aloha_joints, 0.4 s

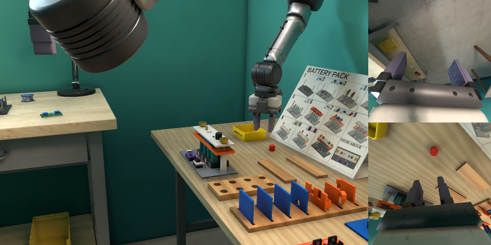R joints -34 63 -41 113 16 -47 -18, 77 -379 95, 0 0 -100, -97 22 0, 35. L joints 38 35 -43 117 56 -115 57, 442 193 394, 0 0 -100, 0 100 0, 94. Torso joints 583. Base. Camera 56 836 439, 22 -94 -26, -97 -23 -1
[0.670, 0.613, -0.752, 2.048, 0.983, -2.008, 0.997, 1.00, -0.590, 1.107, -0.710, 1.979, 0.275, -0.814, -0.320, 0.37, 0.583, 0.000, 0.000, 0.000]

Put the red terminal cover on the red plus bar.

[0.671, 0.614, -0.752, 2.047, 0.983, -2.008, 0.996, 1.00, -0.565, 1.110, -0.804, 1.794, 0.244, -0.628, -0.508, 0.37, 0.583, 0.000, 0.000, 0.000]
